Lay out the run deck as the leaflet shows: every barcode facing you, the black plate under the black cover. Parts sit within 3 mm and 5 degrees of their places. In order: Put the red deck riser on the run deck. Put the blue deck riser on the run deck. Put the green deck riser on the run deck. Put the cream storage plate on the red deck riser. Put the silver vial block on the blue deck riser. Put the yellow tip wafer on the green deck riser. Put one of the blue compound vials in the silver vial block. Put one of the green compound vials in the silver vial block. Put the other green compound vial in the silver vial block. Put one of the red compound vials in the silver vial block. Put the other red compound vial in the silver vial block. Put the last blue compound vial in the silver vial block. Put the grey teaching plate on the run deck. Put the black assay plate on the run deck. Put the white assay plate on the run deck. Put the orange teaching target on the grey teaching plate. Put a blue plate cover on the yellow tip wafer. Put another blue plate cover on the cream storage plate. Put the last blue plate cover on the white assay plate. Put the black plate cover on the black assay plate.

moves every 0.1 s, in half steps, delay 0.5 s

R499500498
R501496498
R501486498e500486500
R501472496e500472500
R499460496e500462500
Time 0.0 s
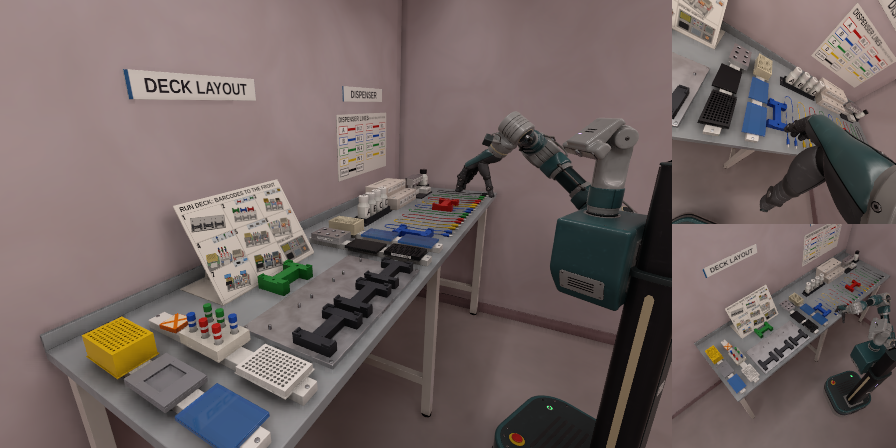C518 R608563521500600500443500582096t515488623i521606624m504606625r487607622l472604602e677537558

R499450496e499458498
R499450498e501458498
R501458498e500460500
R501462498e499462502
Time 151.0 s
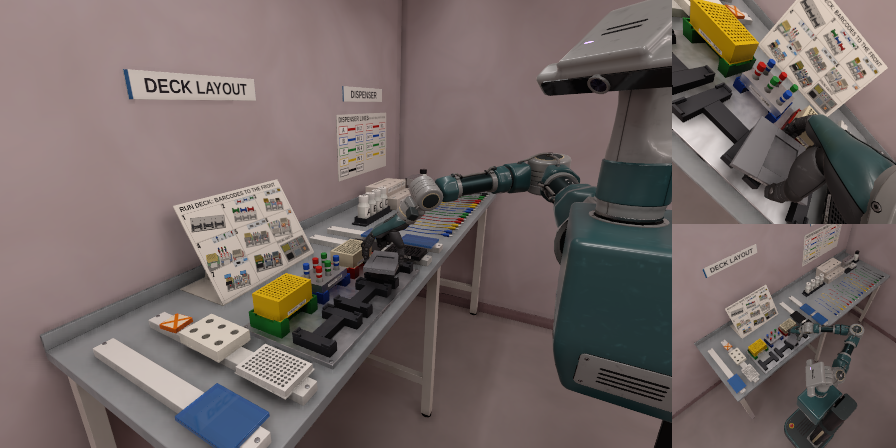C518 R532601478501600502409500541080t514501624i523596625m506596625r490542556l478542551e637543470

hold
hold
R501496498502500501500
R499498498
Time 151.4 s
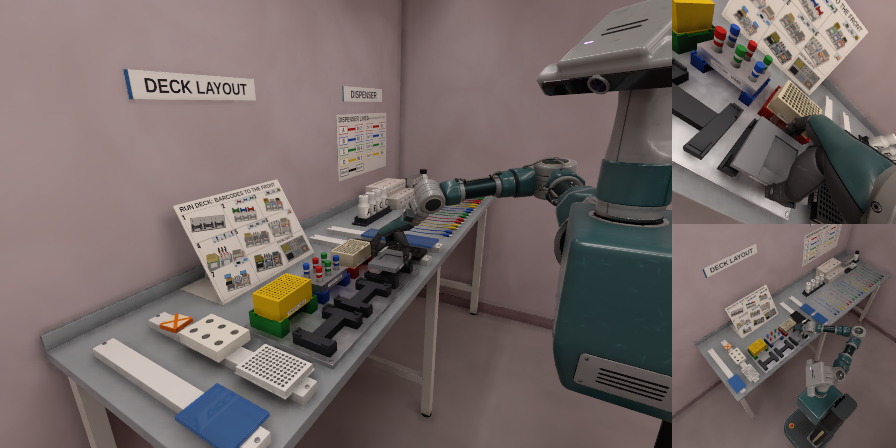C518 R536604486502600502415500553080t514501624i523596625m506596625r490542556l478542551e639545470

R497506495502502501500
R497514495502504501500
R497518495
R499514496
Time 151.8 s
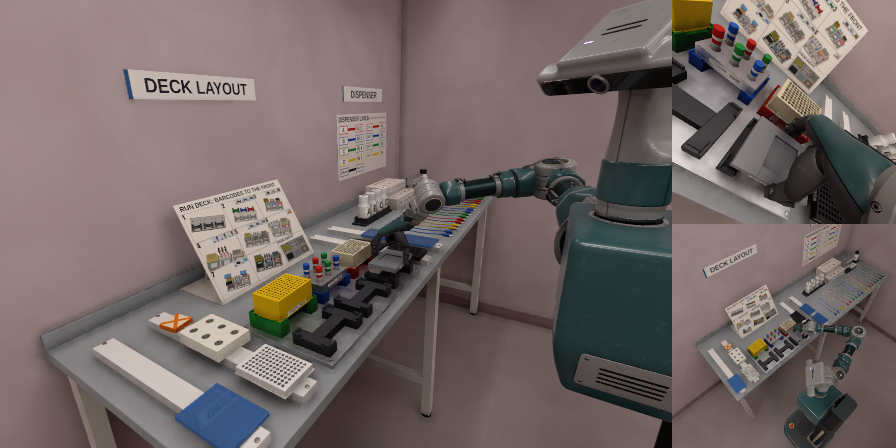C518 R536604486502600502415500553080t514501624i523596625m506596625r490542556l478542551e639545470

R501510498
R501506496
R501504496
R501502498
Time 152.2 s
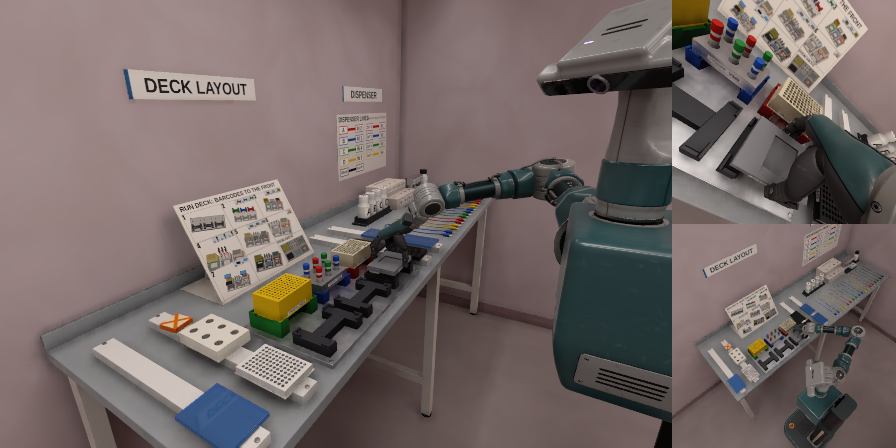C518 R536607486502600503416499555080t514501624i523596625m506596625r490542556l478542551e638545470

R501502498
R501500498
R501500498
hold
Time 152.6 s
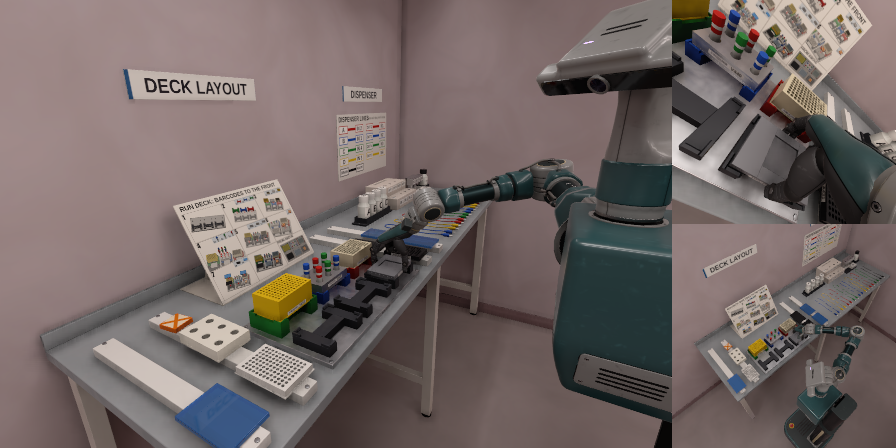C518 R536609486502600503416499555080t514501624i523596625m506596625r490542556l478542551e638546470

hold
R501502498t501512501i500494501m500494500
R501500498t500499500i500499500m500499500
Ri500501500m500501500
R501498496t500499500i500502500m500502500
R501486496t500499500i500503500m500502500
R501472498t500498500i500503500m500503500
R502460499500502500500t500491499i500506499m500508500r500500503l501498502
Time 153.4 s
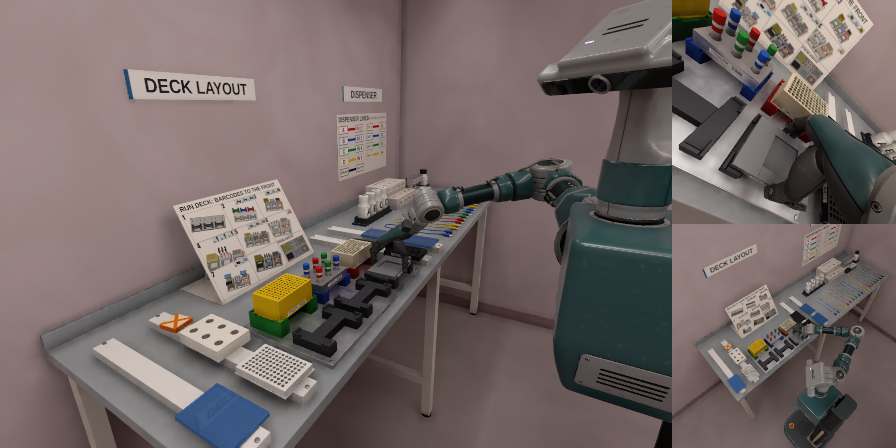C518 R536610486502600503416500555083t514498624i524597625m506597625r490542556l478542551e637546470

R506456500500508500500t501490499i500506499r500499504l500499503
R511452513500522500500r500497504l501498505
R517452529498538499500r500499505l500499504
R521464539498550501500r500499505
R523478544499556502500r500500504l500500502
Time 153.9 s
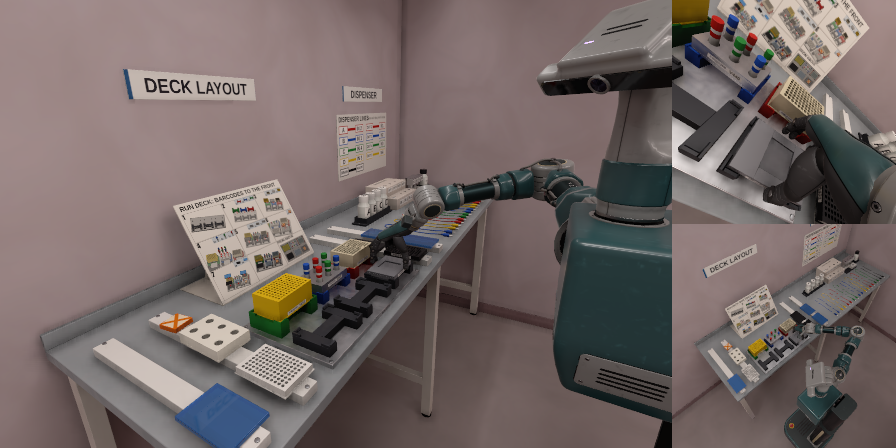C518 R536605486502600503417500555092t514495624i524602625m506602625r490542557l478541552e638545470

R523490546500558500500
R523496546500558500500l501500502
R525502546500558500500r500500501
R527506545500558500500
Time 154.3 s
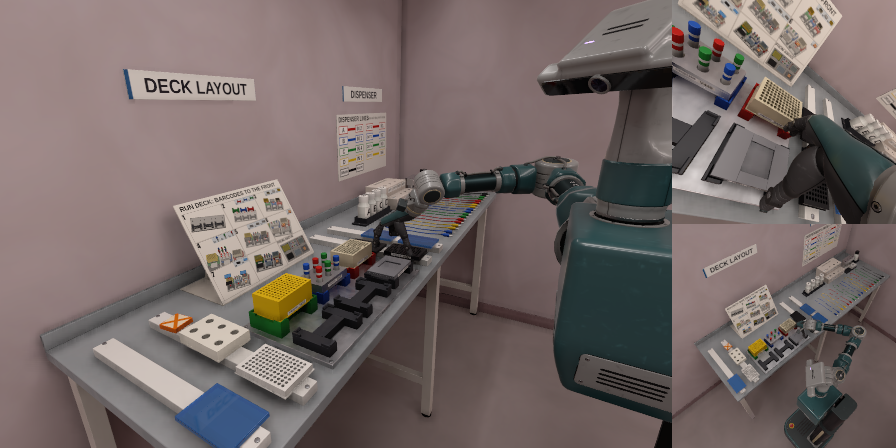C518 R539596491502600502430500571096t515487623i524606624m506606625r490540562l478540556e639544470

R527508545502560501500
R527508545502560501500
R527510547500558500500e467488506
R525510546500556500500e461488506
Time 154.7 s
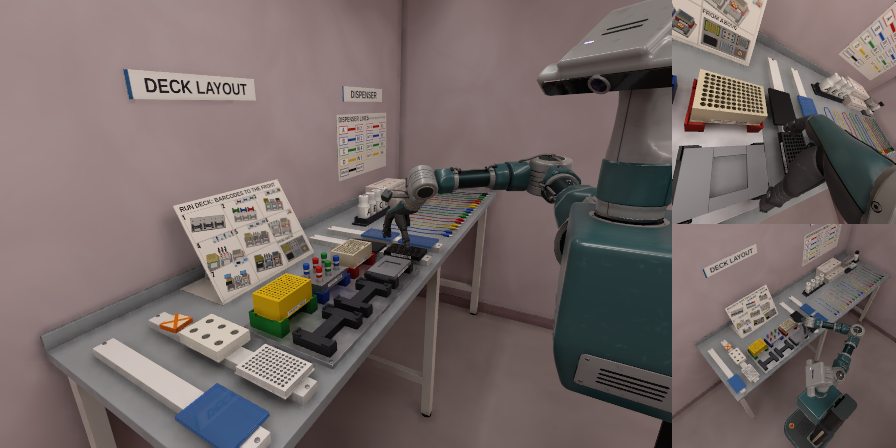C518 R544595501501600500467500594096t515487623i524606624m506606625r490540565l479540559e635543471

R524512542502554501500e461494506
R521514537502548501500
R515514527502536501500
R510512515502524501500
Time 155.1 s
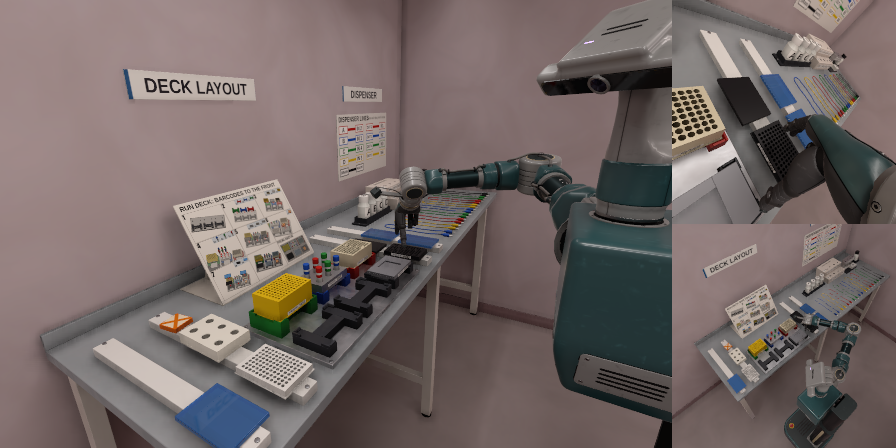C518 R549597512501600500511500599096t515487623i524606624m506606625r490540566l479540559e630542472

R507508504
R502500499500502500500
hold
hold
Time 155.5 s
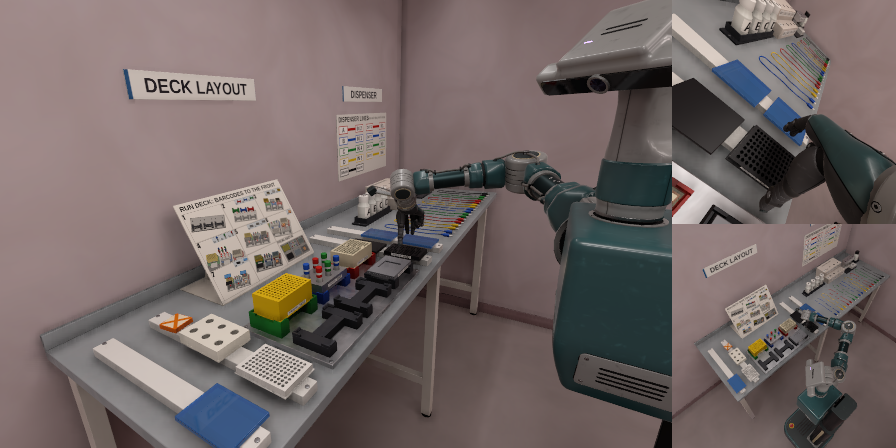C518 R554601522500600500550500587096t515487623i524606624m506606625r490540566l479540559e620541473

hold
hold
hold
R499498496
